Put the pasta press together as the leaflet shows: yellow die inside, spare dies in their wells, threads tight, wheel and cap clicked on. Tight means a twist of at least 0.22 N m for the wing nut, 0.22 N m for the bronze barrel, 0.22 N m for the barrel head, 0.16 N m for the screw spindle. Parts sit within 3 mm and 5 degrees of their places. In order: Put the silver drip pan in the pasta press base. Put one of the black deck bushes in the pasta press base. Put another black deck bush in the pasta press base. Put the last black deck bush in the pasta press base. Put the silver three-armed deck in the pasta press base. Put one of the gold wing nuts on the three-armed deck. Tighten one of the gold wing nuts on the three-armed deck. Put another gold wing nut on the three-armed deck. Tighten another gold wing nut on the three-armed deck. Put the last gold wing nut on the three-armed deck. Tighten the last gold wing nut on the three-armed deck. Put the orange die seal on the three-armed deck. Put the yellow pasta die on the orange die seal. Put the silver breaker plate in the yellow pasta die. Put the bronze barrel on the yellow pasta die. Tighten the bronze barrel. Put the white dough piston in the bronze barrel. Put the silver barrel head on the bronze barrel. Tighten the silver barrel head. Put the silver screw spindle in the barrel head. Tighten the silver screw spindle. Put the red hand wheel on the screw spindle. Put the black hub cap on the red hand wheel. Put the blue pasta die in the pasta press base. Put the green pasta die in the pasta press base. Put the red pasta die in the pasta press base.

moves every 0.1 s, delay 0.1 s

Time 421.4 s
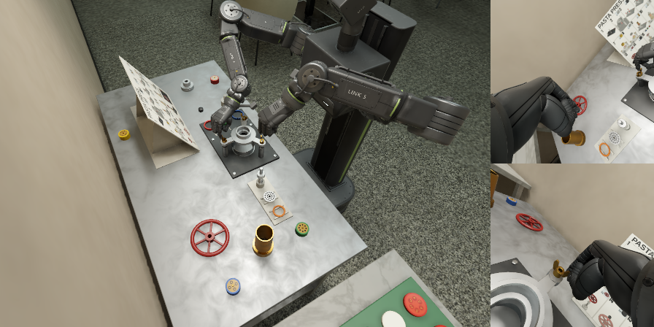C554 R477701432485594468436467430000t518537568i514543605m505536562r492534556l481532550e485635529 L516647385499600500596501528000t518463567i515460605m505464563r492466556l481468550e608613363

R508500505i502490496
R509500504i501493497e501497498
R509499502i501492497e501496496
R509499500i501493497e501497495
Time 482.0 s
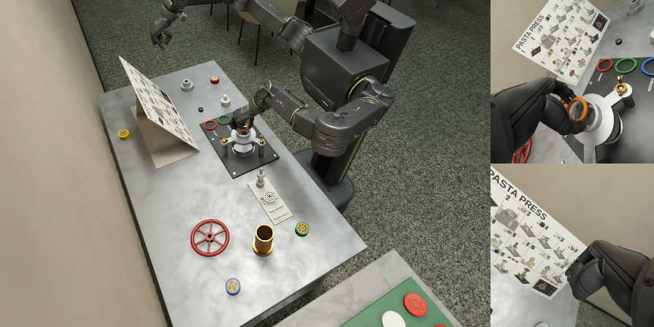C554 R418653505500600500408500461000t518537568i514541605m505536562r492534556l481532550e498626558 L497696438500600499600500498040t513487604i520435605m505435605r491465548l482465544e557635373

L505506500
L503506500
L502505500
L501504500
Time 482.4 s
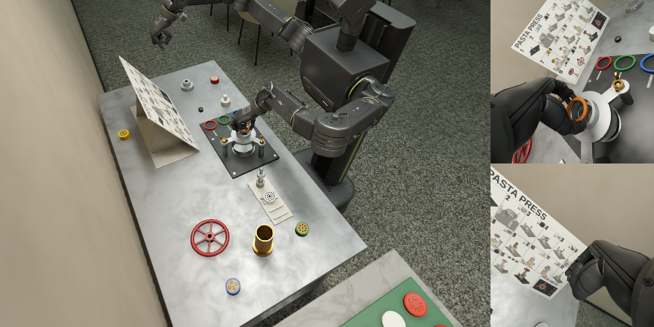C554 R418653505500600500408500461000t518537568i514541605m505536562r492534556l481532550e498626558 L498698439499600498600501498040t513487604i520435605m505435605r491465548l482465544e557636373

L502503499
L502503499
hold
L501502500
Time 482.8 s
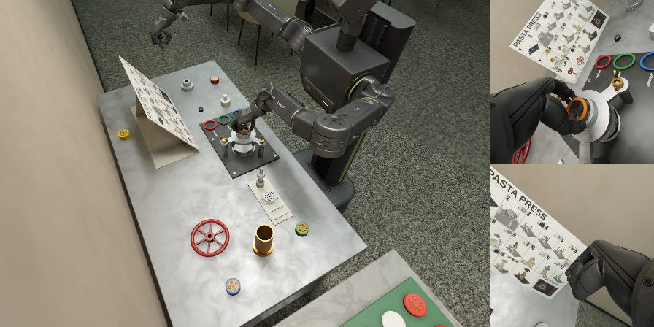C554 R418653505500600500408500461000t518537568i514541605m505536562r492534556l481532550e498626558 L498699438499600498600501498040t513487604i520435605m505435605r491465548l482465544e556637373

hold
Lt500493500i500505500m500503500
Li500504500m500504499
Li500505500
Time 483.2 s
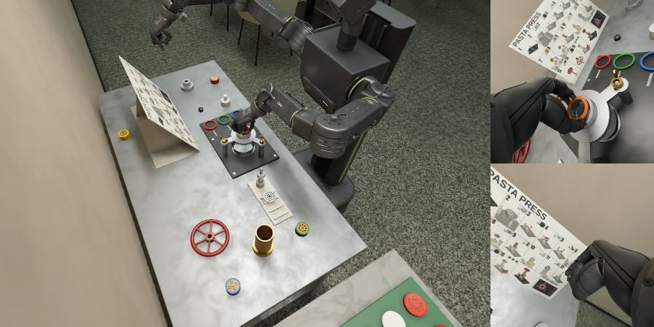C554 R418653505500600499408500461000t518537568i514540605m505536562r492534556l481532550e498626558 L498699439499600498600501498035t513483604i520436605m505437605r491465548l482465544e556637373

L501500499t500496499r500500501
Lm500502500
Lt500495499
Ll501501501
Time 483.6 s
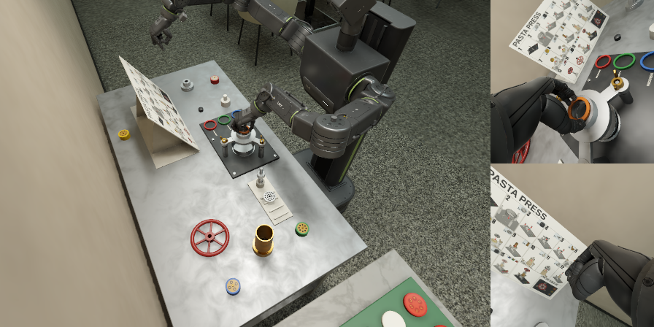C554 R418653505500600500408500461000t518537568i514540605m505536562r492534556l481532550e498626558 L498699438499600498600501498034t512484604i521437606m505438605r491465549l482465544e556637373

hold
Lt501496500
Lt501497500r500500501
Lt501498500i499501499m501500500r500500502l500500501
